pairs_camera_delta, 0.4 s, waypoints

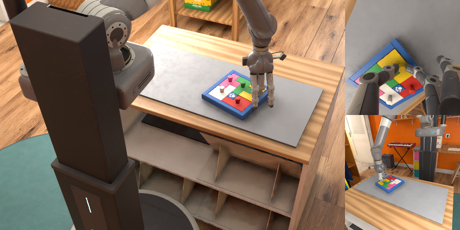R 336 -105 1687, 6 76 65, 9 64 -76, 13, tips 0 -20 175, 30 95 176, 0 16 178, -30 95 177. Camera 1170, -6 -72 -69

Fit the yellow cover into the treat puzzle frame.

position x=+1 y=+2 z=+1 grip=+5 thumb thumb_x=+0 thumb_y=-4 thumb_z=+0 index index_x=+0 index_y=+0 index_z=+0 middle middle_x=+0 middle_y=+3 middle_z=+1 ring ring_x=+0 ring_y=+0 ring_z=+0
